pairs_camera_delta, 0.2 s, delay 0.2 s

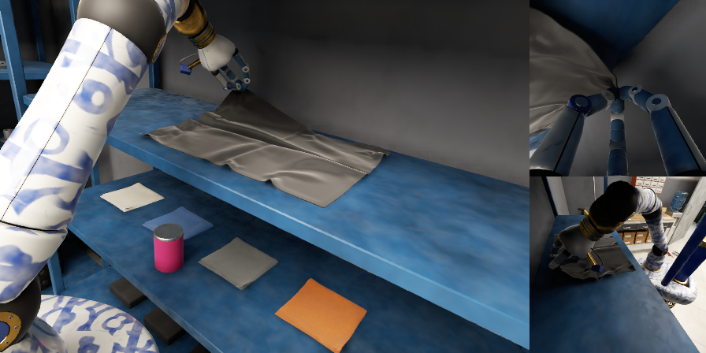R -61 -239 832, 49 49 73, 34 -87 35, 0, tips 0 -5 147, 7 5 148, -5 3 147. Camera 1424, 10 -92 -39

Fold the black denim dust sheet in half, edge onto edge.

position x=-7 y=-10 z=-15 rotation rx=+6.9 ry=+6.5 rz=+6.4 grip=+53 thumb thumb_x=+0 thumb_y=+34 thumb_z=-27 index index_x=-39 index_y=-24 index_z=-42 middle middle_x=+38 middle_y=-22 middle_z=-41
